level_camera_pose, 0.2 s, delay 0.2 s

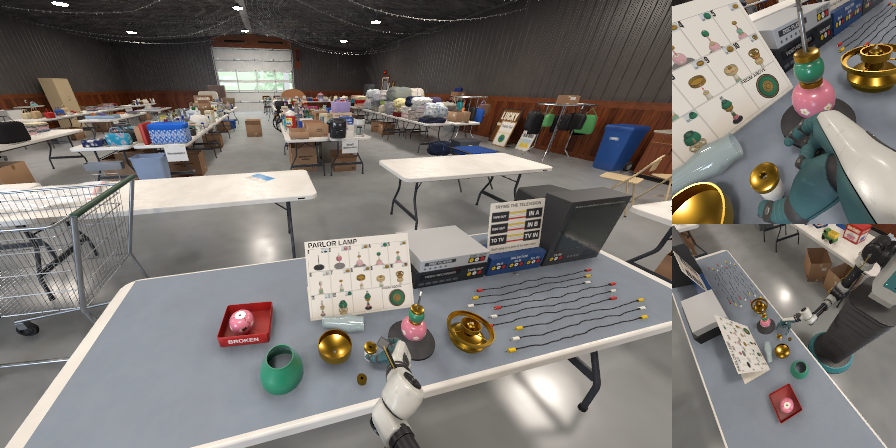R 135 710 513, -47 64 61, 79 0 61, 48, tips 15 4 124, 15 90 126, 6 44 74, -10 40 66, -21 39 59. Base. Camera 1530, 0 47 88, 100 0 0
R534677378453564561579500561048t500500500i500500500m500500500r500500500l500500500 B500500500

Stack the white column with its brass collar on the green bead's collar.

R531684381453564561579500561040t500506500i501496500
